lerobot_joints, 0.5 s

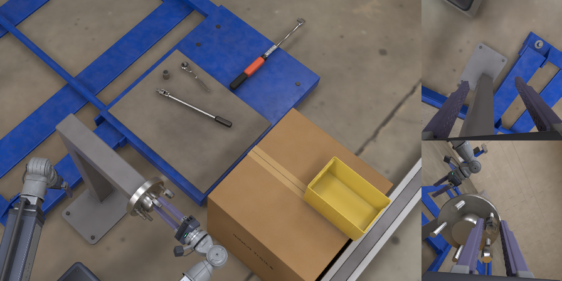R joints 2 50 51 90 -92 35, 553 48 669, 1 100 1, 57 -1 82, 28. L joints 36 2 12 0 -90 0, 386 412 429, 0 0 -100, -58 81 0, 80. Torso joints 178. Camera 238 -427 2318, 32 28 -91, 67 -74 1
{"right_j1.pos": 2.3, "right_j2.pos": 50.0, "right_j3.pos": 51.3, "right_j4.pos": 90.4, "right_j5.pos": -91.8, "right_j6.pos": 34.7, "right_grip.pos": 34, "left_j1.pos": 35.7, "left_j2.pos": 2.5, "left_j3.pos": 11.8, "left_j4.pos": -0.1, "left_j5.pos": -90.0, "left_j6.pos": 0.0, "left_grip.pos": 100, "t1.pos": 177.9}

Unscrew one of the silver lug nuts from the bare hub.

{"right_j1.pos": 2.3, "right_j2.pos": 49.6, "right_j3.pos": 50.9, "right_j4.pos": 90.4, "right_j5.pos": -91.6, "right_j6.pos": 104.0, "right_grip.pos": 34, "left_j1.pos": 35.7, "left_j2.pos": 2.5, "left_j3.pos": 11.8, "left_j4.pos": -0.1, "left_j5.pos": -90.0, "left_j6.pos": 0.0, "left_grip.pos": 100, "t1.pos": 177.9}
